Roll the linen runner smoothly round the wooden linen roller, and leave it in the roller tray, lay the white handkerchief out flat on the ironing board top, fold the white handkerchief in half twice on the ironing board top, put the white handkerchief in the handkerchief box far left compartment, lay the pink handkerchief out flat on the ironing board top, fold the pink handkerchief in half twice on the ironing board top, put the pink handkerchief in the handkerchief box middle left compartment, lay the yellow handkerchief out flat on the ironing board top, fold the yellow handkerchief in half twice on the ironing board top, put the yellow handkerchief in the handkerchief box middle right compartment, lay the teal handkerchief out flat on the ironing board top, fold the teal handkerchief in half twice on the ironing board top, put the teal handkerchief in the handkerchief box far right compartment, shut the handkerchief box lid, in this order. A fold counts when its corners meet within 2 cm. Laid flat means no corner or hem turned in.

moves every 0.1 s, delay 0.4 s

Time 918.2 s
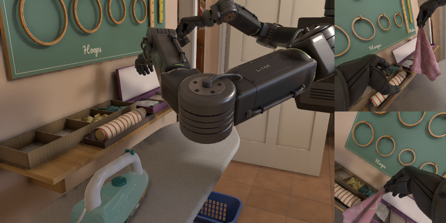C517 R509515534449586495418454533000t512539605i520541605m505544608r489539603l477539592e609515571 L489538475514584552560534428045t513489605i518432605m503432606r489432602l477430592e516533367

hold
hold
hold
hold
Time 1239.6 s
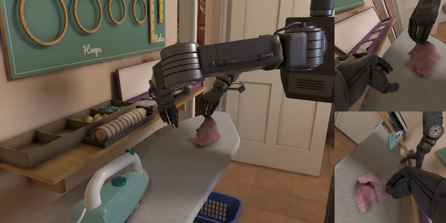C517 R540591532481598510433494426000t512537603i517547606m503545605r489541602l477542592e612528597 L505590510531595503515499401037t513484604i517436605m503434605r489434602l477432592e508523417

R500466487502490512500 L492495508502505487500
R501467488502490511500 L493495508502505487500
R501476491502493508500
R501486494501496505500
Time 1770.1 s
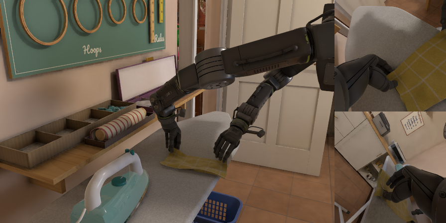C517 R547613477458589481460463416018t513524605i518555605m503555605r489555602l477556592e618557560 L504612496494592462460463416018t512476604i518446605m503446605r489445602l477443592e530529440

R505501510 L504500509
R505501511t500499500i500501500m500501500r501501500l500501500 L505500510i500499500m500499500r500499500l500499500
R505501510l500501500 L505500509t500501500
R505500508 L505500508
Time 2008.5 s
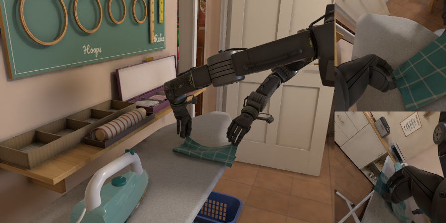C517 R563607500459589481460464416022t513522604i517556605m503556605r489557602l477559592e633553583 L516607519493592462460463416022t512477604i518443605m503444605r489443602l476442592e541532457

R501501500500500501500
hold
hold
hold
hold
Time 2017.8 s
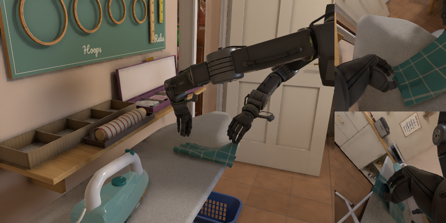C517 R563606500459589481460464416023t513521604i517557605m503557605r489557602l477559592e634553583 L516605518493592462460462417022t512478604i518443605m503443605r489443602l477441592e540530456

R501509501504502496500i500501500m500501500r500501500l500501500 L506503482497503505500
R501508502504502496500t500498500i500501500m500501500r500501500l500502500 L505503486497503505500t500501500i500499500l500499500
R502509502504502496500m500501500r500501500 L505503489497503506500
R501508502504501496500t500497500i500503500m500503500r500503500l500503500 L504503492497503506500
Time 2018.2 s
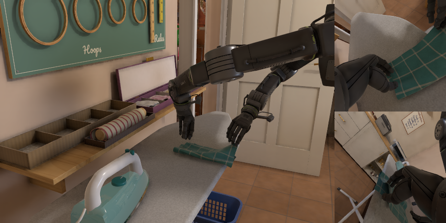C517 R563608500462591485458468415027t513520604i517559605m503559605r489560602l477561592e633552583 L517606511486590459459457419024t512479604i518442605m503442605r489442602l477440592e538528450

R501509502504501495500t500496500i500504500m500504500r500504500l500504500 L503505495
R501508502505501495500t500498500i500503500m500503500r500503500l500502500 L502507496
R501509502506502494500t500495500i500505500m500505500r500505500l500505500 L501509498
R501509503506502494500t500498500i500502500m500502500r500502500l500502500 L501511499
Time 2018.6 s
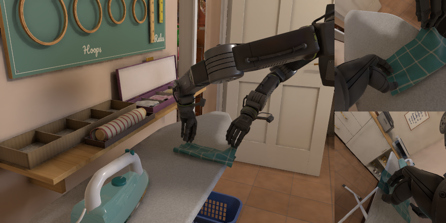C517 R563611501466594490455474415031t513518604i517561605m503561605r489561602l477563592e631553582 L518607506478588457460452422025t512479604i518442605m503442605r489441602l477440592e537526445

R502509505506502494500t500493500i500506500m500506500r500506500l500505500 L501513499
R503508506506502494500l500504500 L501514499e502505506
Rl500504500 L502511500e501503505
R502504503
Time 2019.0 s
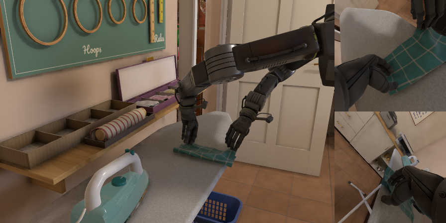C517 R563613502471596494453481414039t512514604i517565605m503565605r489566602l477568592e629552581 L518608506477587456460450423025t512480604i518441605m503442605r489441602l477440592e537527445

hold
R501501500
hold
hold
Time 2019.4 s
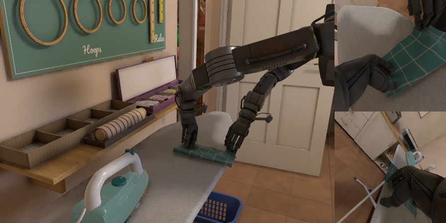C517 R564615504477597500450488414049t512509604i517570605m503570605r489570602l477572592e627551580 L519612505477587456460450423025t512480604i518441605m503442605r489441602l477440592e537528446

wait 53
L501501499
L501502499
L501503499
hold
L501503500
hold
L501503500
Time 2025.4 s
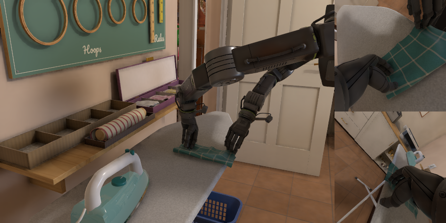C517 R564616504477597501450489414050t512508604i517570605m503570605r489570602l477573592e627552580 L519613506477587456460450423025t512480604i518441605m503442605r489441602l477440592e537528446

hold
hold
L500502499500499500500m500499500
L500502499500498500500
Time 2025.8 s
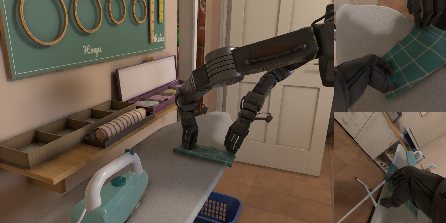C517 R564616504477597501450489414050t512508604i517570605m503570605r489570602l477573592e627552580 L519613506477587456460450423025t512480604i518441605m503442605r489441602l477440592e537529446

L499502499500497500500i500499501
L499501498
L498501498499497500500
L497501497499497500500m500498500
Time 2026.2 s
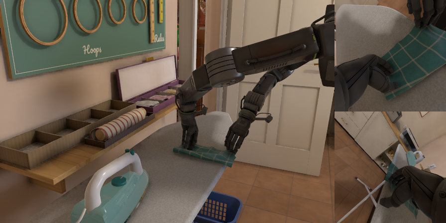C517 R564615504477597501450489414050t512508604i517570605m503570605r489570602l477573592e627552580 L519614506477587456460450423025t512480604i518442605m503442605r489441602l477440592e538529447

L496502497500497500500
L496502496500497501500i500498500
L496502496500497501500m500499501
L495501495500497501500
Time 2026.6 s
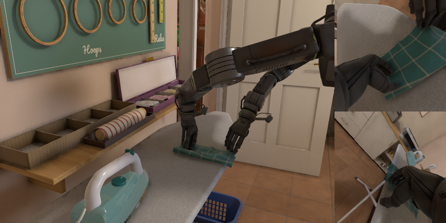C517 R564615504477597501450489414050t512508604i517570605m503570605r489570602l477573592e627552580 L519614505478587455462450422025t512480604i518442605m503442605r489441602l477440592e538529447

L495501495500497500500
L494502495500497500500i499498501
L494502495500497500500
L494502495499497500500m499499501
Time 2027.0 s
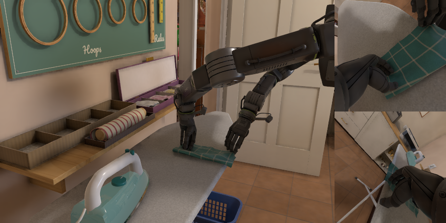C517 R564615504477597501450489414050t512508604i517570605m503570605r489570602l477573592e627552580 L517614505479587455464450421025t512480604i518442605m504441605r489441602l477440592e538529446

L493501494499497500500
L493502494
L494502495500498501500i500498500
L497502497
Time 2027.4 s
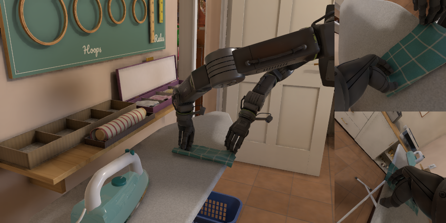C517 R564615504477597501450489414050t512508604i517570605m503570605r489570602l477573592e627552580 L516613504481587454467451420026t512480604i517442606m504441605r489441602l477440592e537529445

hold
Lm500499500
Li500498500
Lm501500500
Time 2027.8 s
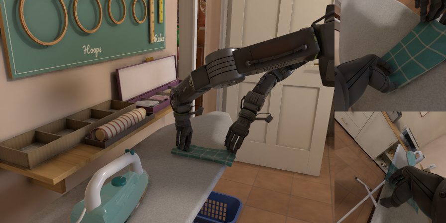C517 R564615504477597501450489414050t512508604i517570605m503571605r489570602l477573592e627552580 L514613502482587453469450419026t512480604i517442606m503441606r489441602l477440592e537529445

Lm501500500
hold
Li500498500
hold
hold
hold
Lm499499500
hold
Li501499501
Lm500499500
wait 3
Li499498501
Li499498500
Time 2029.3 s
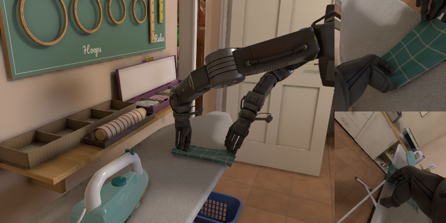C517 R564615504477597501450489414050t512508604i517570605m503571605r489570602l477573592e627552580 L513613502482587454470450419026t512480604i518442606m503441605r489441602l477440592e537529445

hold
Lm500501500
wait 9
Li500498501
hold
hold
hold
R502501502501500499500t500497500i500503500m500503500r500503500l500503500
R504501504t500498500i500502500m500502500l500502500
R505501506502501499500t500493500i500507500m500507500r500508500l500506498
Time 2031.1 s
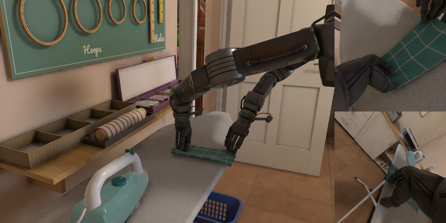C517 R564615504477597501450489414050t512508604i517570605m503571605r489570602l477573592e627552580 L513613502482587454470450419025t512480604i518442605m503442605r489441602l477440592e537529445

R505501507502501499500t500498500i500502500m500502500r500502500l500501500
R505501507502501499500t500493500i500507500m500506500r500506500l500505498
R505501507502500499500t500490500i500510500m500510500r500509500l500508496
R504501505502500499500t500488499i501513499m500512500r500510500 Li500498500
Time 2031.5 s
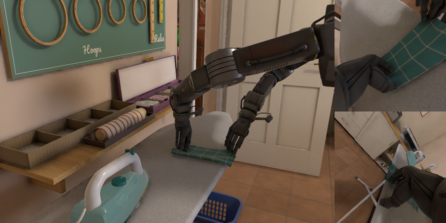C517 R564616504478597501450490414053t512506604i517572605m503572605r489573602l477575592e627551581 L513613502482587454470450419025t512480604i518442606m503442605r489441602l477440592e537529445

Rr500508499l500507497
Ri500502499l500503499
Ri500499500
hold
